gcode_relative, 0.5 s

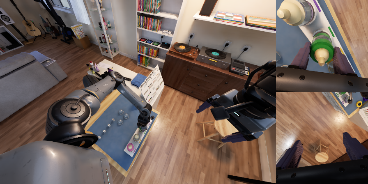R 461 47 1425, 0 0 -100, 0 100 0, 94. L 321 254 889, 0 0 -100, -16 -99 0, 52. Base. Camera 191 66 1736, 25 53 -81, 91 -42 0

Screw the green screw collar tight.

T2 G91 G1 X-0.3 Y0.3 Z-0.3 A0.1 B0.0 C-49.5 S43.4
